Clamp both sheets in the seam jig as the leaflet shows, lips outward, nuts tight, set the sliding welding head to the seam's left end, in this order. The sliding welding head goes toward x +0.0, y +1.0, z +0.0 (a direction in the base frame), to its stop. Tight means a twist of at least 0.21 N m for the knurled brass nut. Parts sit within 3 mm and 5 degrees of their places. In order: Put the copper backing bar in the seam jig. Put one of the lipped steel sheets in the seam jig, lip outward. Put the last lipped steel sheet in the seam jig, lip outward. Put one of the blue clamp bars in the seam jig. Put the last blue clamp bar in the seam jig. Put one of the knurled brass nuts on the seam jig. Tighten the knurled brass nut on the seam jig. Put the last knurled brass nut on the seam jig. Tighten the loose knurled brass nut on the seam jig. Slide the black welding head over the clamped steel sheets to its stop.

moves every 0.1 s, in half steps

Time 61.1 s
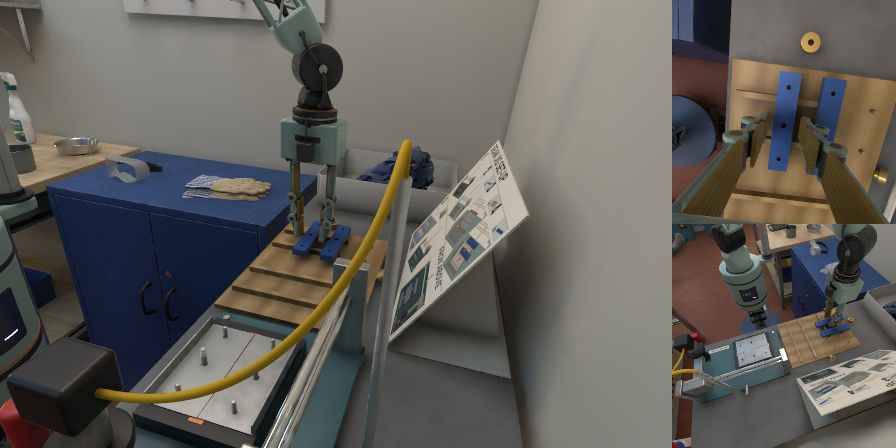C526 R491600448504600496596495473046e419422427

R500506500
hold
hold
hold
R500500500500500500460
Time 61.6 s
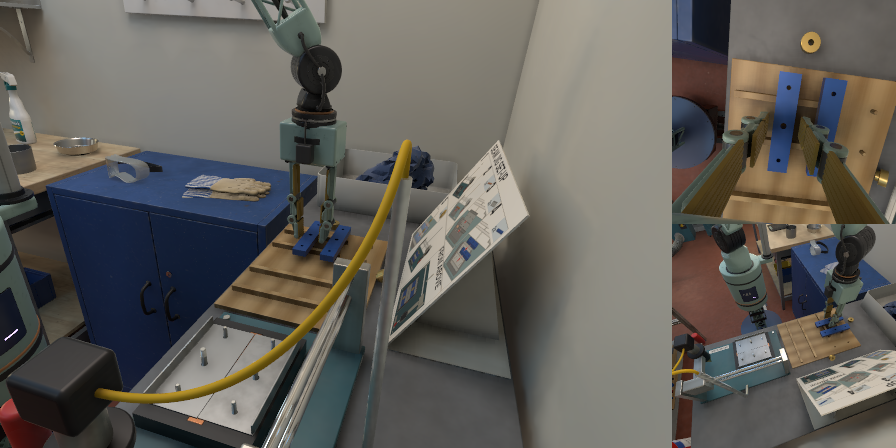C526 R491600448504600497596495473046e420423427

R500500500500500500460
R500500500500500500460
R500500500500500500463
hold
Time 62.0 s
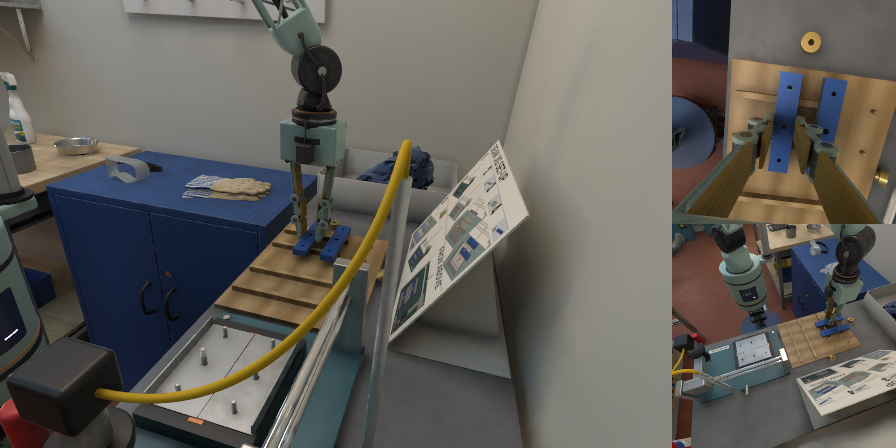C526 R491600448504600497596495473029e420423427

hold
R500494500
R500482500
R499460499
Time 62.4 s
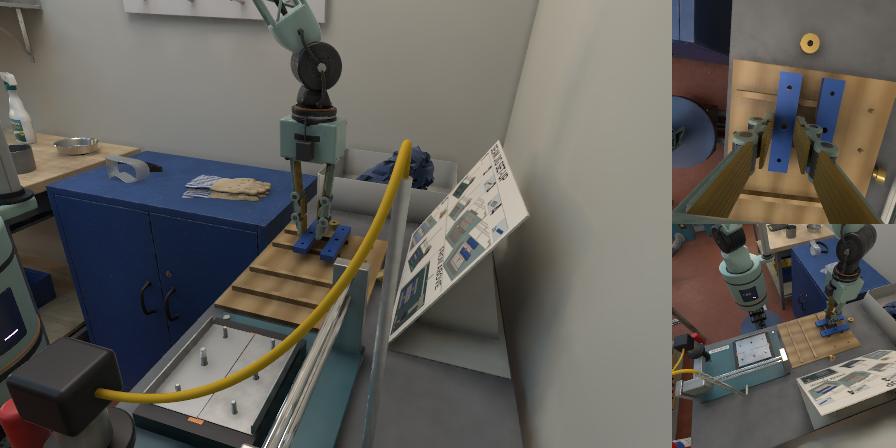C526 R491598448504600497596495473029e419422427

R494434494
R490422484
R485428470
R485450465
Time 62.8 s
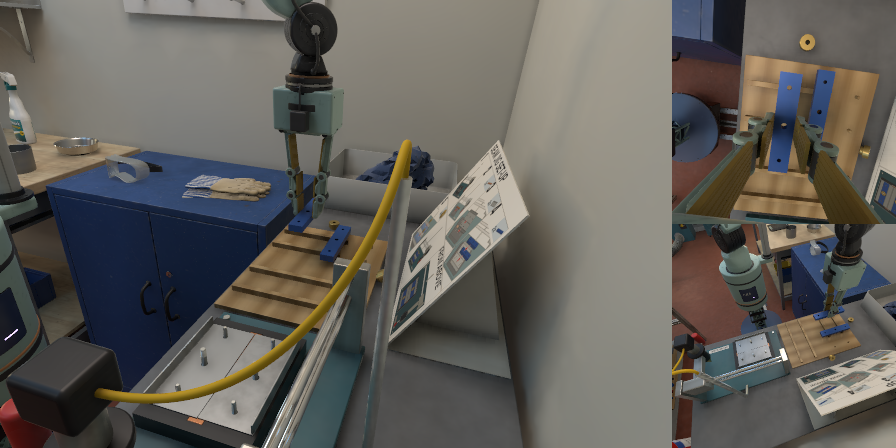C526 R488582444505600497596494473029e409414423

R489476469
R494494480
R499500490
hold
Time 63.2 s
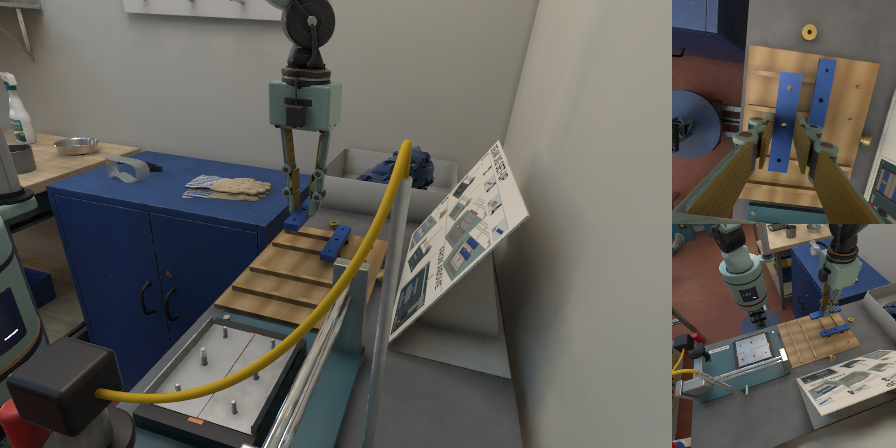C526 R487581440504600497596495473029e406411420

R501498501
hold
hold
R496500487
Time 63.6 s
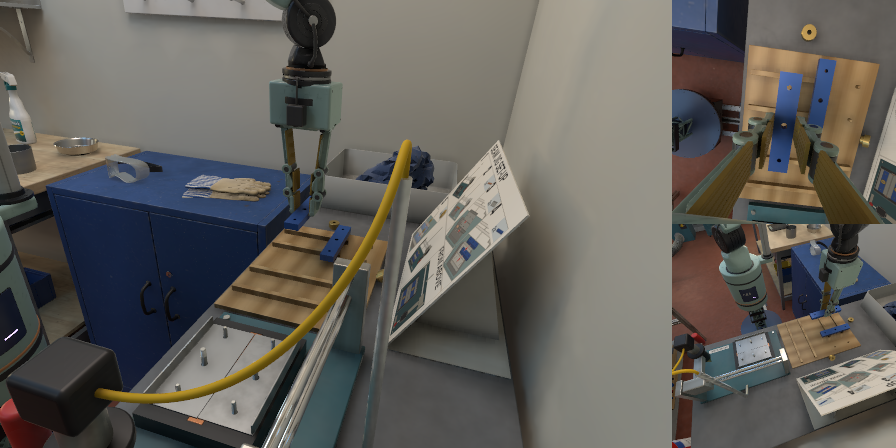C526 R487581440504600496596495473029e406412420

R492500469
R483496441
R475494418
R466498392
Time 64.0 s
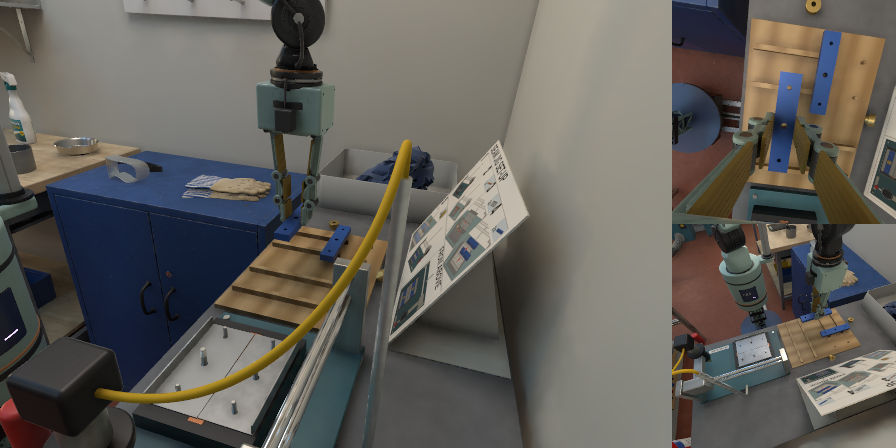C526 R483580425505600498596494473029e404409413

R462500377
R461500373
R461496373
R461496375
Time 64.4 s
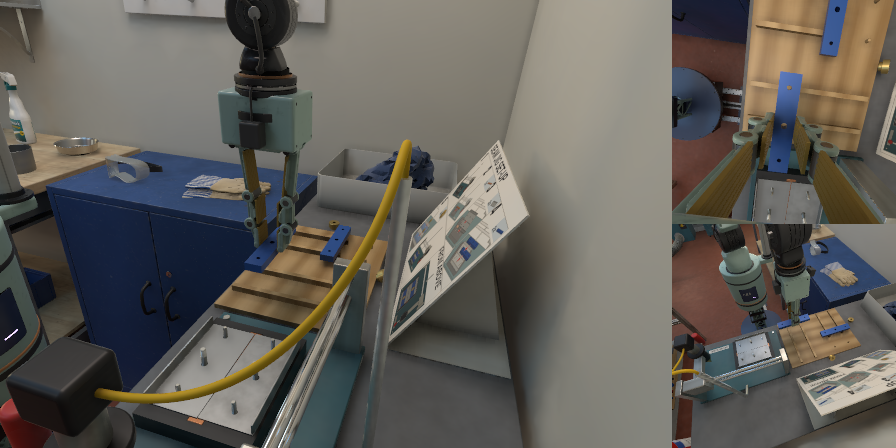C526 R475580398505600499596494473029e398405399

R464500378
R465500380
R464500378
R459500377
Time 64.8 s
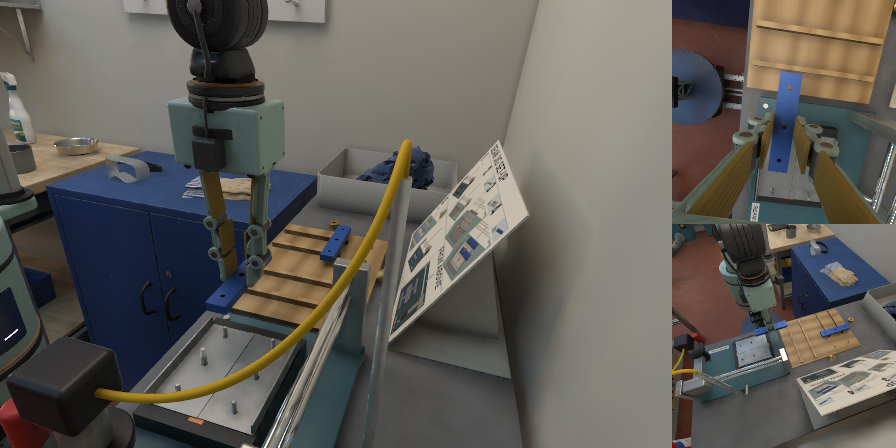C526 R467580372505600499596495473029e394404385

R461504378
R466512395
R473524416
R483530449
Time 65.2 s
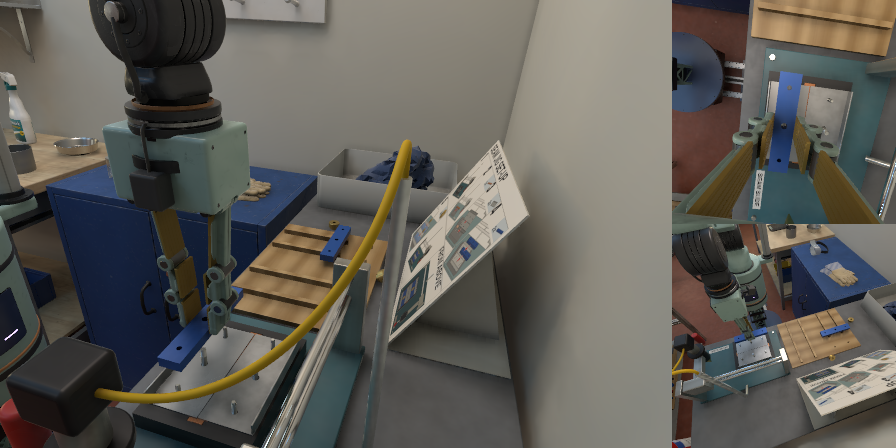C526 R460584351505600499596495473029e392404373

R490526476
R497516494
hold
hold
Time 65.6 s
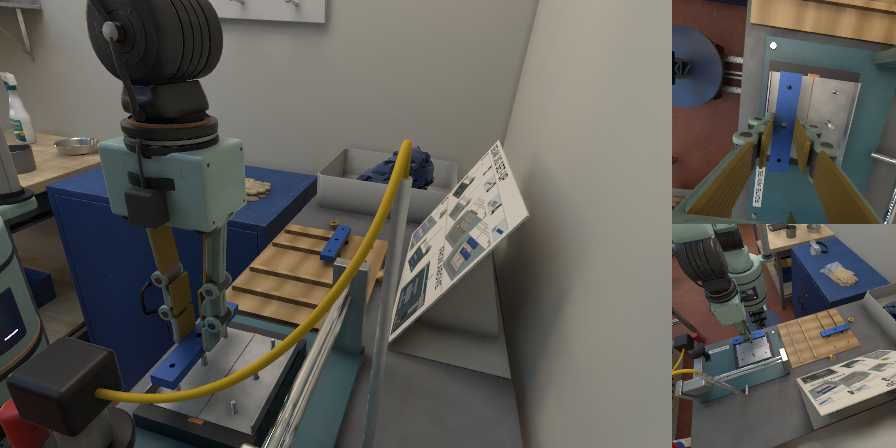C526 R459587349504600497596495473029e395406371

hold
R503504500
R504508501
R504510501
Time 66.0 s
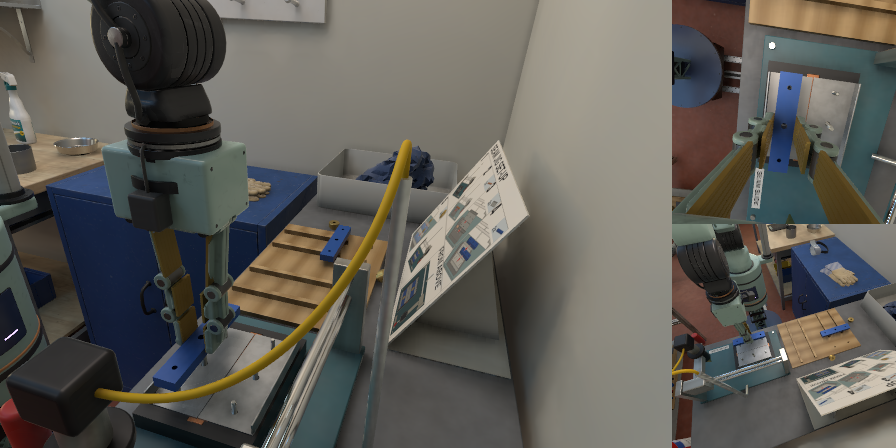C526 R460588349504600497596495473029e396407371

R503508500
R501510499
R500510500
R500508500
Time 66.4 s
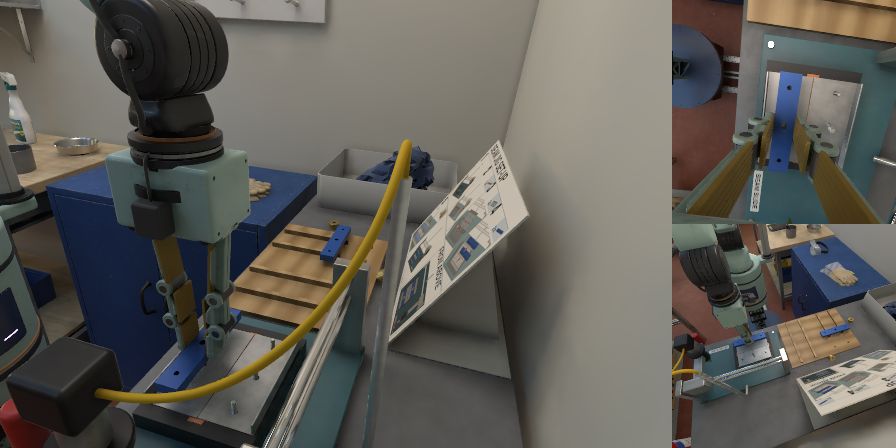C526 R460590349504600497596495473029e397408371

hold
hold
hold
R500504500
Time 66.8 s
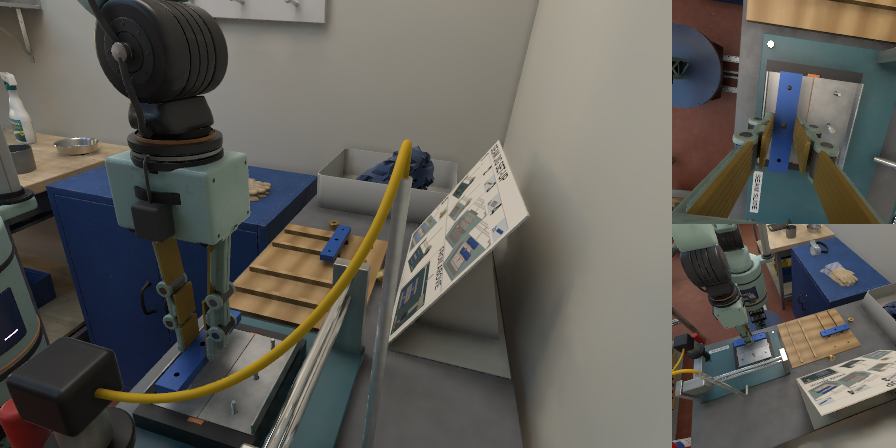C526 R460591349504600497596495473029e398408371

R500512500
R499520499
R499524499
R499520499
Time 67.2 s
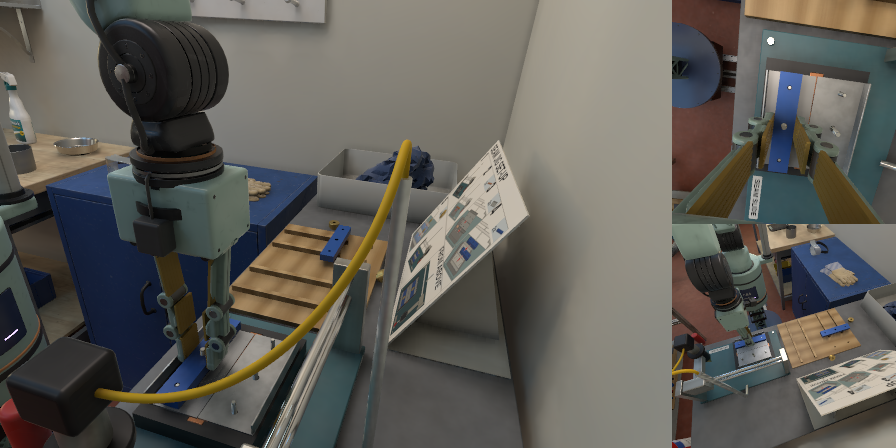C526 R460595349504600497596495473029e401410369

R501512499
R500506500
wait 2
R500506500500500500515
R500506500500500500505
hold
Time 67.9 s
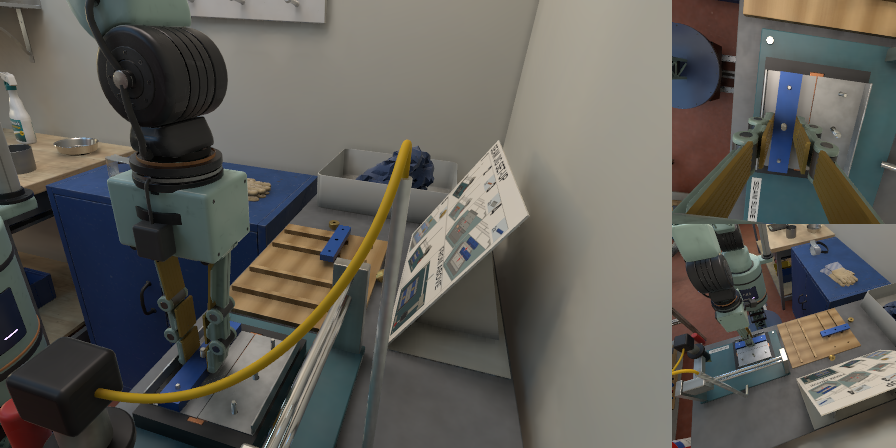C526 R460596349504600497596495473030e401411369

hold
hold
hold
R500492500
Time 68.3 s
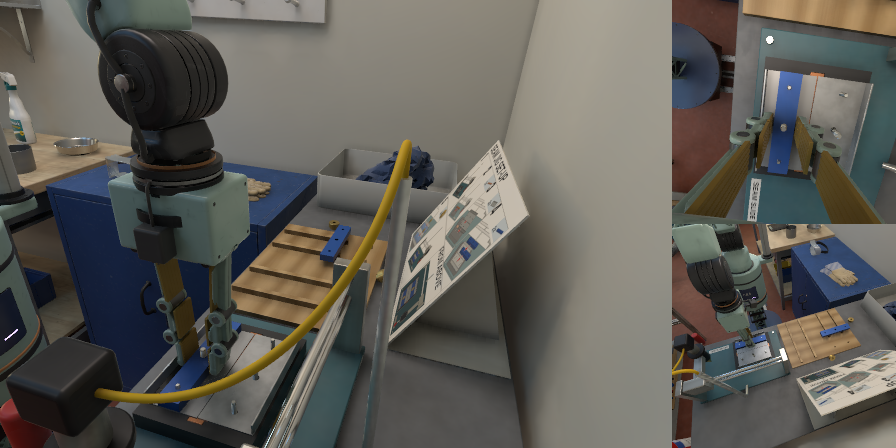C526 R460597349504600497596495473034e402411369

R499480501
R504460513500492500500
R513438530500478500500
R525436557499460501500
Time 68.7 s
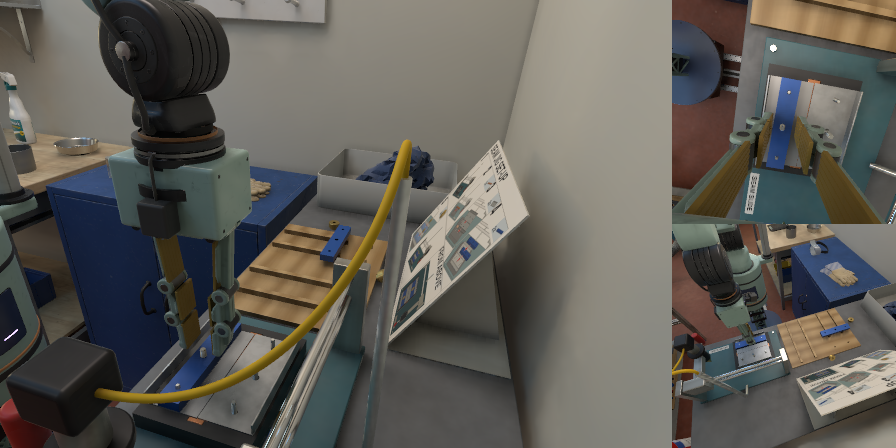C526 R461588352505600497598494480034e396407373

R539454582499438501500
R548478596501424501500
R548490593501418501500
R544498586503418500500
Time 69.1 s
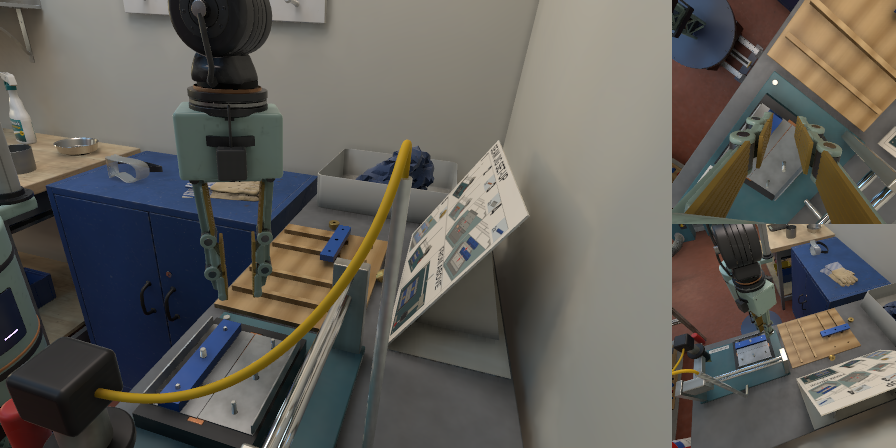C526 R469581370505600498595496532034e397405385

R542506582503418500500
R539506576504418499500
R537504576504418499500
R535500575504420499500
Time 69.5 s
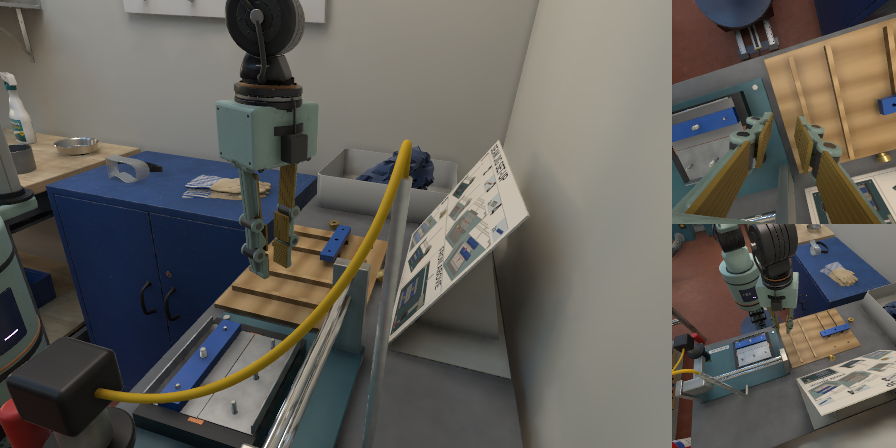C526 R477582386504600501559496581034e402407393

R535502578503420500500
R537502576503420500500
R534504576503418500500
R534502574504420499500
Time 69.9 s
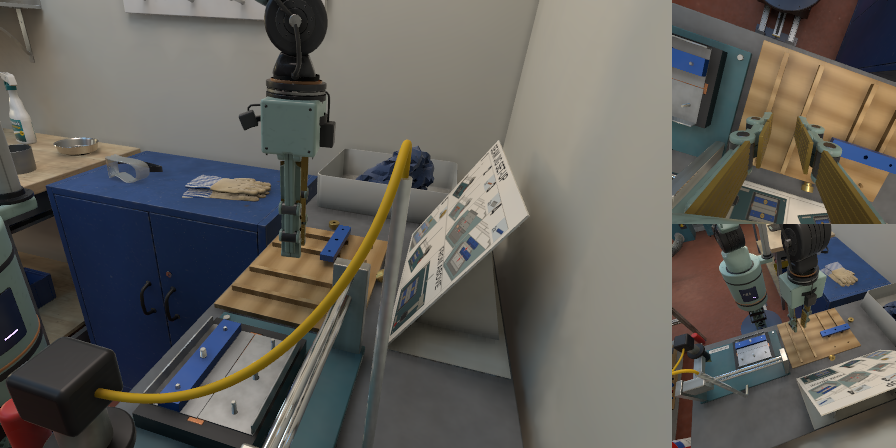C526 R485582401501600503501497600034e407410402

R537502574504420499500
R539500576504420499500
R542500582503420500500
R544502586501420499500
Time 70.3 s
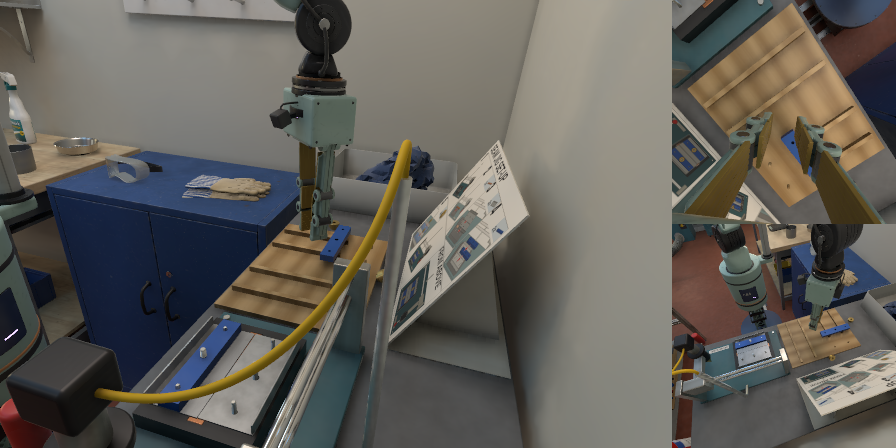C526 R494582418498600504444495582034e412414411

R546506592503420497500
R546512589504426499500
R542520582504434499500
R532528561503450497500
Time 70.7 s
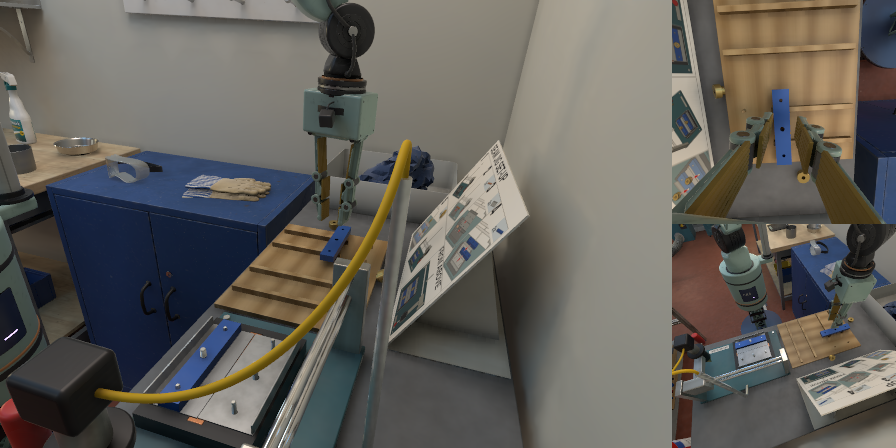C526 R505584437495600503408494539034e419421421

R517530534503472497500
R507524510503490497500
R503512500503498497500
hold
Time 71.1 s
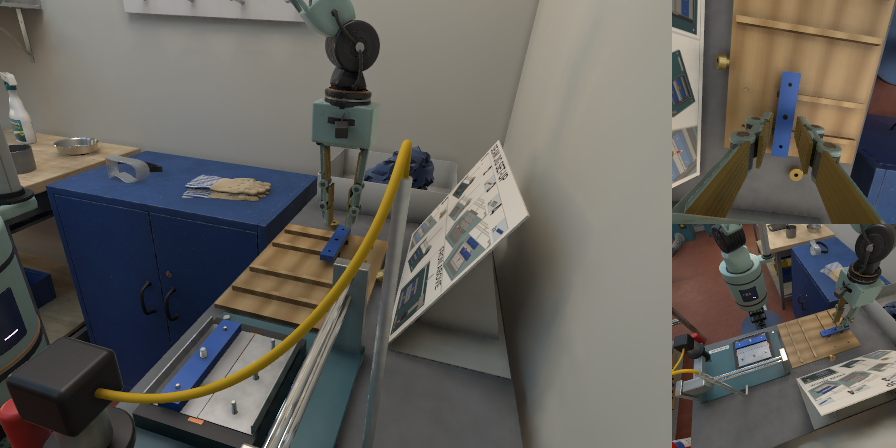C526 R507589441495600503404495527034e422424424

R499498499
hold
hold
R499512499500500500511
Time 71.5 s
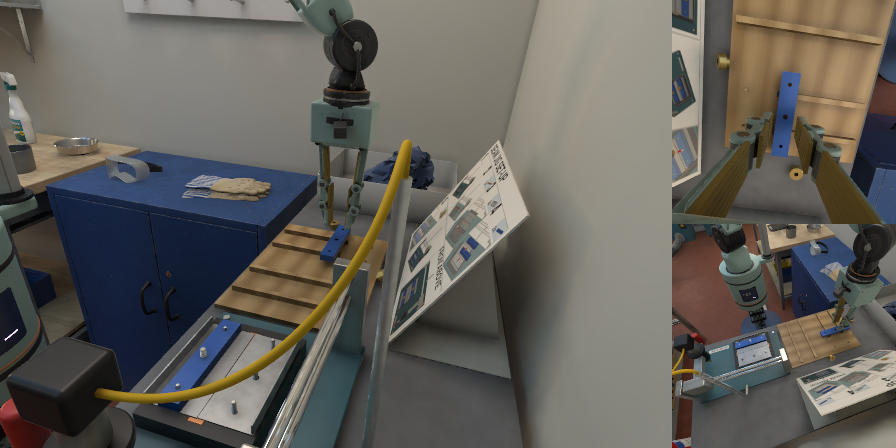C526 R507589441496600503404495527034e422424424

R499526499
R497540497
R496546496500502500500
R497538497
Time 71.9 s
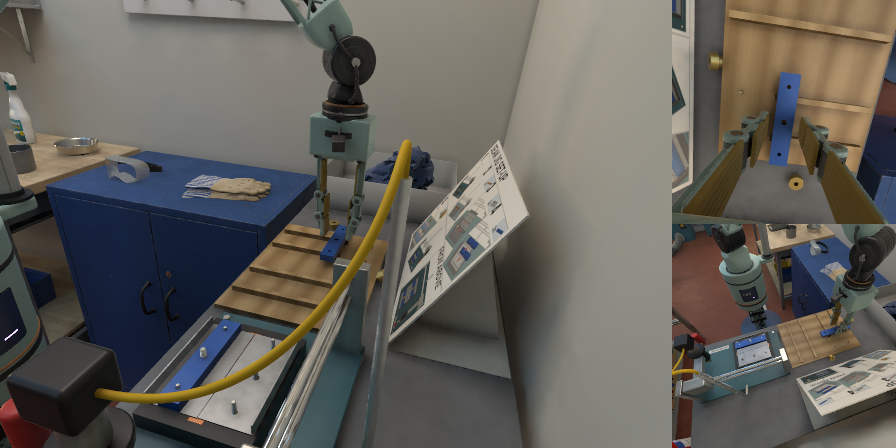C526 R507597440496600503404495527045e426427424

R499524499
hold
R500500500
hold
hold
